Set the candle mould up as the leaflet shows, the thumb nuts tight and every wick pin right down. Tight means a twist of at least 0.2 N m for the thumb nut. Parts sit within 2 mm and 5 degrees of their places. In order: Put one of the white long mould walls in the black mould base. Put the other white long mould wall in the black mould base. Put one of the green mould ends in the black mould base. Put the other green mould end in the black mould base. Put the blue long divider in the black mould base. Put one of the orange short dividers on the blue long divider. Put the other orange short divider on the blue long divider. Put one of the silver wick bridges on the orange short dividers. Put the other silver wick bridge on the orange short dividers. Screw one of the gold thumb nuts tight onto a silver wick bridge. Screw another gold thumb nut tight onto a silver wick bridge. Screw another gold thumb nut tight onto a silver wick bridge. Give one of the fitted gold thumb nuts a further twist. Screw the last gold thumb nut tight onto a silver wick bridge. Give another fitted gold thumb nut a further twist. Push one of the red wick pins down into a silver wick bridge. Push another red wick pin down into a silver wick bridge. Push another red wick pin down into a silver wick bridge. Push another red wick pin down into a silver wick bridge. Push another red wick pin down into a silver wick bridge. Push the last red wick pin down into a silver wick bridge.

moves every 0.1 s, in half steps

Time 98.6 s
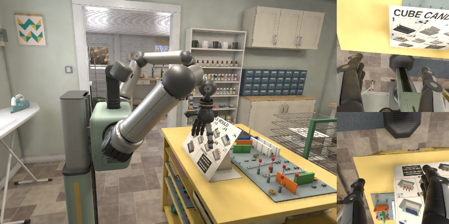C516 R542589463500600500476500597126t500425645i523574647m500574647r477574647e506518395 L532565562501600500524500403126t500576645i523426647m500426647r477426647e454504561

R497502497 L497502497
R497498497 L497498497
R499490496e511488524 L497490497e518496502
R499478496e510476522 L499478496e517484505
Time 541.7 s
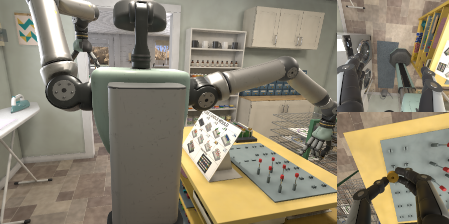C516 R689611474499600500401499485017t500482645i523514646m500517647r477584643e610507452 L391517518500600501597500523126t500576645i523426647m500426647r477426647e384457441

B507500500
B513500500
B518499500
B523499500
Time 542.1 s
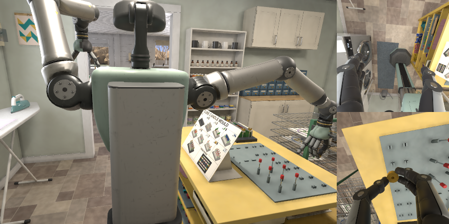C516 R688611479499600500401499485017t500482645i523514646m500517647r477584643e609507457 L390517522500600501597500523126t500576645i523426647m500426647r477426647e383457446

R494500500 B528499500
B533499500
B537499500
L496502499 B541499500
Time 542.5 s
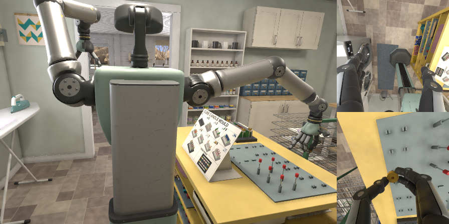C516 R685611493499600500401499485017t500482645i523514646m500517647r477584643e606507470 L387517536500600501597500523126t500576645i523426647m500426647r477426647e380457460

B545499500
B550499500
B552499500
B555499500
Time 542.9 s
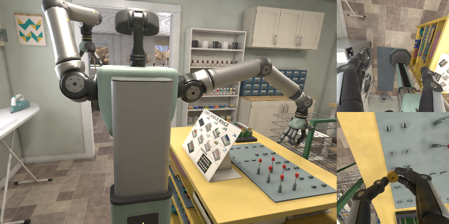C516 R680611513499600500401499485017t500482645i523514646m500517647r477584643e602507491 L383517557500600501597500523126t500576645i523426647m500426647r477426647e376457480

B559498500
B560498500
B563498500
B565499500
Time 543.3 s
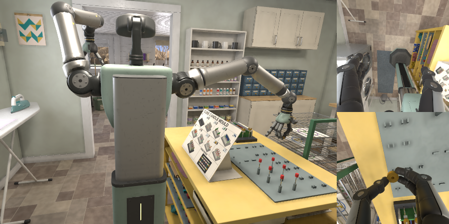C516 R675611539499600500401499485017t500482645i523514646m500517647r477584643e597507516 L377517583500600501597500523126t500576645i523426647m500426647r477426647e370457505

B566499500
B566499500
Ri500498500 B566498500
B567498500
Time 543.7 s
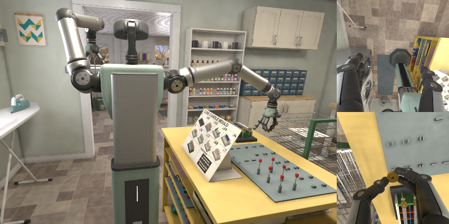C516 R668611567499600500401499485017t500482645i523514646m500517647r477584643e591510544 L371517611500600501597500523126t500576645i523426647m500426647r477426647e365456531

B566498500
R492494503 B565498500
R492492501 B563498500
B562499500
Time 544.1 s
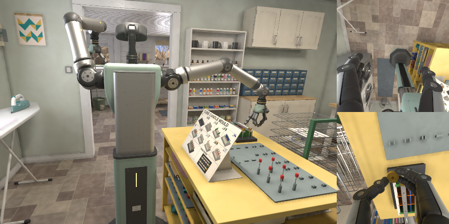C516 R663611595499600500401499485017t500482645i523514646m500517647r477584643e585509572 L365517639500600501597500523126t500576645i523426647m500426647r477426647e359456559

B558499500
B557499500
B553498500
B548499500
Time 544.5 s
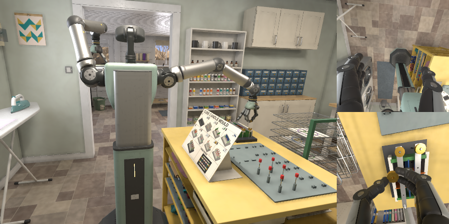C516 R657611617499600501401499485017t500482645i523514646m500517647r477584643e580510596 L359517661500600501597499523126t500576645i523426647m500426647r477426647e354456583

B546499500
R505508509 B542499500
B539498500
B533498500
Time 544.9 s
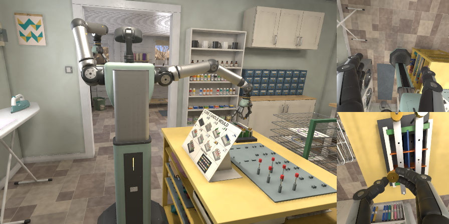C516 R653612637499600500401499485017t500482645i523514646m500517647r477584643e577513616 L356518681500600500597500523126t500576645i523426647m500426647r477426647e352456604

B529499500
B523500500
B519500500
B513500500
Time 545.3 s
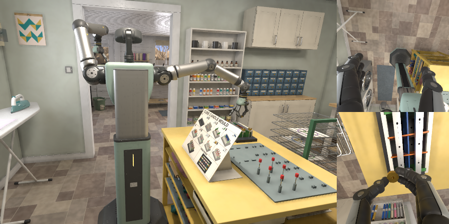C516 R651611646499600501401499485017t500482645i523514646m500517647r477584643e574513626 L353517690500600501597499523126t500576645i523426647m500426647r477426647e350456614

B508500500
hold
hold
R498496494
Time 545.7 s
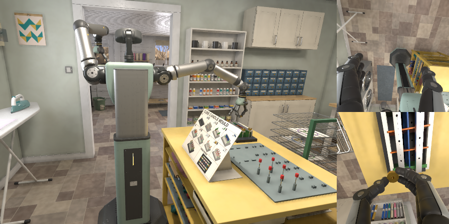C516 R651611649499600500401499485017t500482645i523514646m500517647r477584643e574513628 L354517693500600501597500523126t500576645i523426647m500426647r477426647e349456616

hold
hold
hold
hold
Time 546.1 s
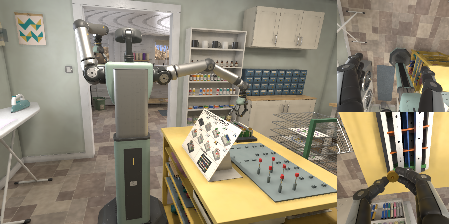C516 R651611648499600500401499485017t500482645i523514646m500517647r477584643e574513628 L353518692500600501597500523126t500576645i523426647m500426647r477426647e349456617

hold
hold
hold
R483494511500498500500
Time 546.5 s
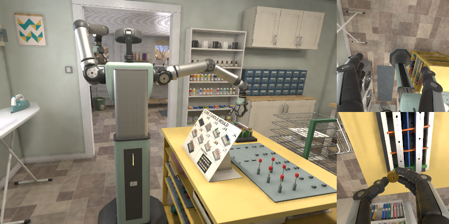C516 R651611648499600500401499485017t500482645i523514646m500517647r477584643e574513628 L353517692500600501597500523126t500576645i523426647m500426647r477426647e349456616

R467492527500496500500
R459496534500494500500
R460504531500494500500
R471516521
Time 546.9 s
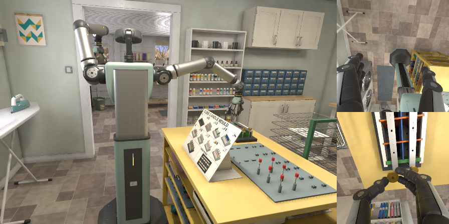C516 R643611655499600500402499481017t500482645i523514646m500517647r477584643e572507629 L353518693500600501597500523126t500576645i523426647m500426647r477426647e349456617

R486520507
R494516500501498502500
hold
hold
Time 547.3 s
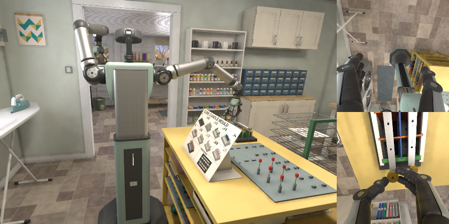C516 R642615657498600500402498480017t500482645i523514646m500517647r477584643e572508630 L354517692500600501597500523126t500576645i523426647m500426647r477426647e349456616

hold
hold
hold
hold
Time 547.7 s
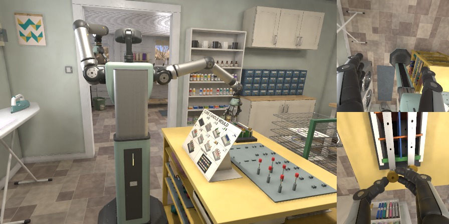C516 R642614657498600500402498480017t500482645i523514646m500517647r477584643e572508630 L353518692500600501597500523126t500576645i523426647m500426647r477426647e349456616

hold
hold
R497496499
R497494499
hold
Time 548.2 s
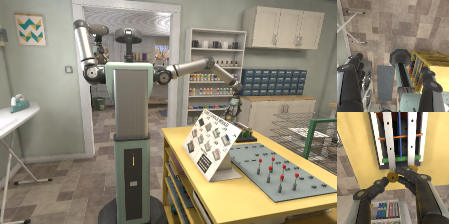C516 R642614657498600500402498480017t500482645i523514646m500517647r477584643e572508630 L353517692500600501597500523126t500576645i523426647m500426647r477426647e349456616

hold
hold
R497506497
R497516499
R497516499
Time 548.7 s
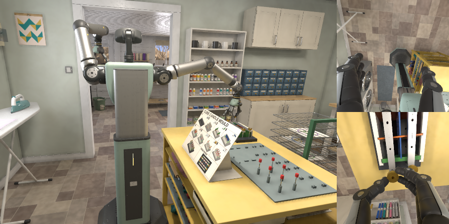C516 R642616657498600500402498480017t500482645i523514646m500517647r477584643e573509630 L353517692500600501597500523126t500576645i523426647m500426647r477426647e349456616

R497510499
R499506496
R499506496
R499504498
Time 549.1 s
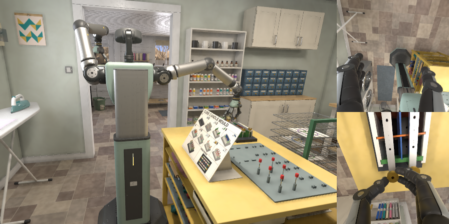C516 R642618657498600500402498480017t500482645i523514646m500517647r477584643e573511630 L353517692500600501597500523126t500576645i523426647m500426647r477426647e349456616

R497500499
hold
hold
R497502497
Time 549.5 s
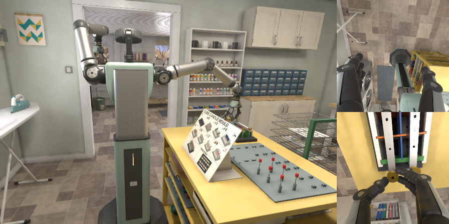C516 R642619657498600500402498480017t500482645i523514646m500517647r477584643e573511630 L353517692500600501597500523126t500576645i523426647m500426647r477426647e349456616

R497506497
R499510496
R499508498
R499504498
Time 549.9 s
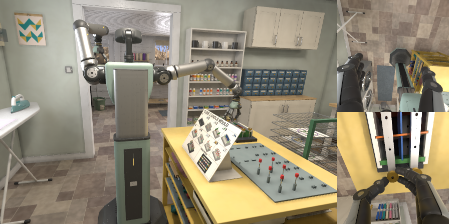C516 R642621657498600500402498480017t500482645i523514646m500517647r477584643e574513631 L353517692500600501597500523126t500576645i523426647m500426647r477426647e349456616

R497498499502508499500t500507497i500497498
R501496497499540498500t500508497i500496498
R506496498497576499500t500506498i500497499m500494498
R508496497497594499500
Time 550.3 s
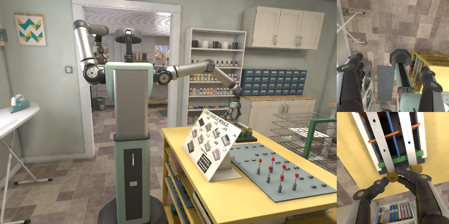C516 R642621657499600500400499509017t500483644i523514646m500517647r477584643e574515630 L353517692500600501597500523126t500576645i523426647m500426647r477426647e349456616

R507496495499596498500t500507497m500493497
R507496495499596498500t500508497i500496498m500492497
R506496494499596498500t500509497i500495498m500491497
R505496492499596498500
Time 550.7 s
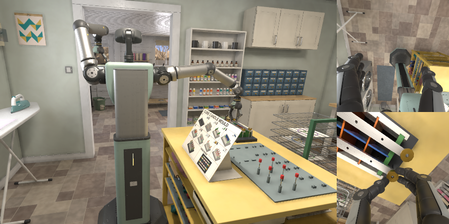C516 R644621656499600499431500572016t500483644i523514646m500517647r477584643e575520629 L353517692500600501597500523126t500576645i523426647m500426647r477426647e349456616

R505496490499598498500
R502496489499594498500i500495498
R500496489500590500500
R499496492500556500500
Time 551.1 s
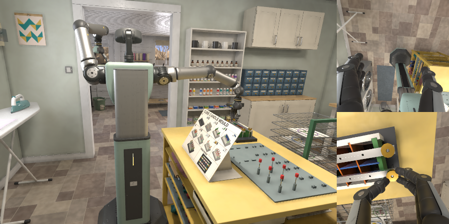C516 R645621655498600500495500600013t500484644i523514646m500515646r477585643e576525629 L353517692500600501597500523126t500576645i523426647m500426647r477426647e349456616

R499496496498520501500
R497496497
hold
R497496497502504499500t500509496m500495498
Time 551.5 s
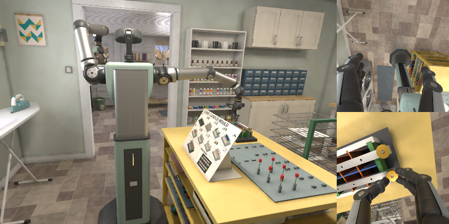C516 R645621655498600499504501600013t500484644i523514646m500514646r477585643e576526630 L353517693500600501597500523126t500576645i523426647m500426647r477426647e349456616

R497498492499538498500
R496500489499576498500
R494500489499594498500
R494500489499596498500
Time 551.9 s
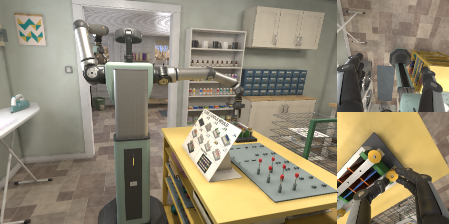C516 R645621653498600499548502588012t500484644i523514645m500514646r477585643e576528629 L353517692500600501597500523126t500576645i523426647m500426647r477426647e349456616

R493500492499596498500
R493498492499596498500
R492498495499596498500
R492498496499596498500
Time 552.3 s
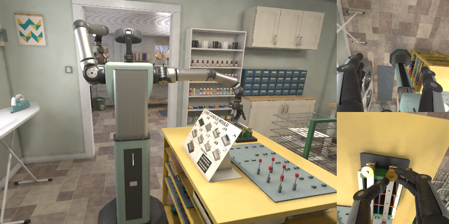C516 R643621652498600499594502535012t500483644i523513645m500513646r477585643e577530627 L353517692500600501597500523126t500576645i523426647m500426647r477426647e349456616

R490498497499598498500
R491498499499590498500i500496499m500497499
R496498499502556499500
R500498500502520499500
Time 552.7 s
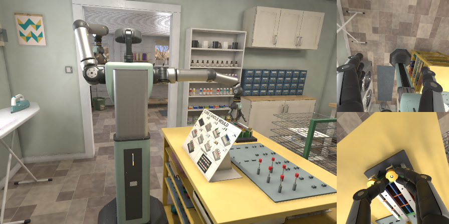C516 R642621652498600499597502475013t500483644i523513645m500513646r477585643e577531624 L353517692500600501597500523126t500576645i523426647m500426647r477426647e349456617

hold
hold
R500498500t500505498i500498499m500498499r500502499
R500498500500496500500t500499500i500499500m500499500r500501500
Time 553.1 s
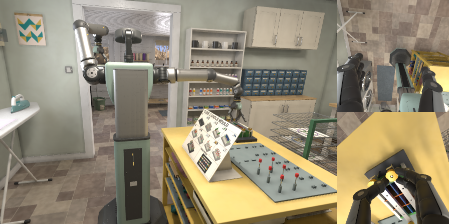C516 R642621652498600499597502474013t500483644i523513645m500513646r477585643e577531624 L353518692500600501597500523126t500576645i523426647m500426647r477426647e350456617

R500498500500494500500i500501500m500501500
R500498500500486500500
R501496504502450499500t500499500i500502500m500502500r500499500
R504492505503410501500i500502500m500502500r500501500
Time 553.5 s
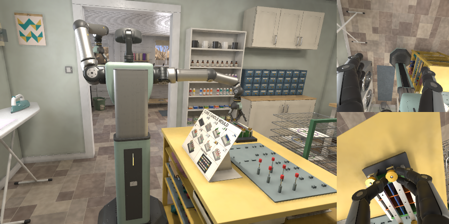C516 R642621652498600499600502500018t500480645i523515645m500516646r477584643e577530625 L353517692500600501597500523126t500576645i523426647m500426647r477426647e350456617

R506494504501390502500t500495500i500506500m500506500r500502499
R505496502501386502500t500492500i500509501m500510500r500510493
R503496503501388502500t500492500m500510500r500510493
R503498501503388501500i500506501m500506501r500507495
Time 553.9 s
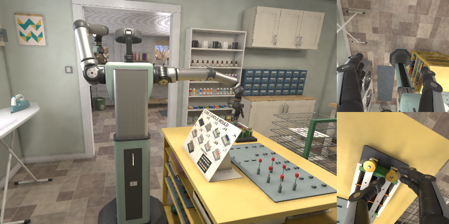C516 R644620654498600499567502574034t500473645i523523646m500525646r477591639e576528628 L353518693500600501597500523126t500576645i523426647m500426647r477426647e349456616

R503498501503388501500t500499500m500502500r500512491
R501496502501388502500r500509492
R498498505500386500500m500499500r500507494
R498500505502388499500
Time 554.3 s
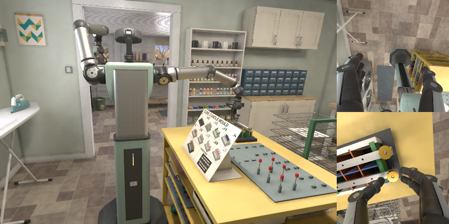C516 R644621655499600499488501599035t500472645i523525647m500525646r477598633e576524629 L353517692500600501597500523126t500576645i523426647m500426647r477426647e349456616

R496498506503388501500t500501500r500503498
R494498502501390502500r500504496
R492496503501388502500
R492496503503388501500r500503497
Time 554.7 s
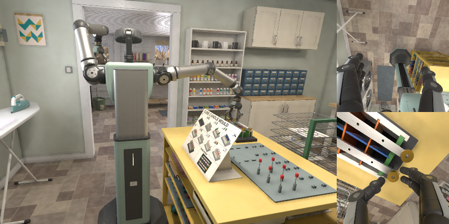C516 R643621656498600499418499558034t500473645i523525647m500525646r477601630e575519629 L353517692500600501597500523126t500576645i523426647m500426647r477426647e349456616

R492496501503388501500
R491496499503388501500
R490498497503388501500
R492498495503390501500
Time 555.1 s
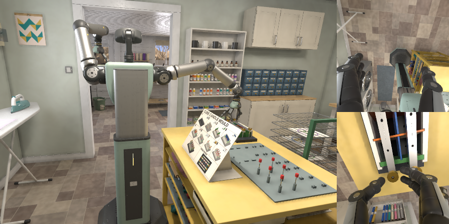C516 R642621656498600499403498477034t500473645i523525647m500525646r477602629e574513631 L353517692500600501597500523126t500576645i523426647m500426647r477426647e349456616

R492498495503386501500
R493496492502388499500
R492496490500388500500
R495496491501390502500
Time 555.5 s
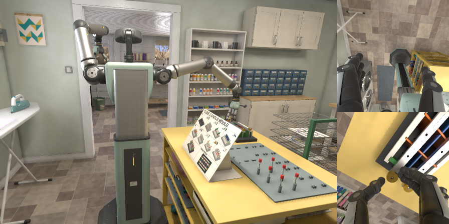C516 R641620655498600499452498412034t500473645i523525647m500525646r477602629e572509634 L353517692500600501597500523126t500576645i523426647m500426647r477426647e349456616

R497498491503388501500
R498500490503390501500
R500500489503388501500
R501500491503396501500
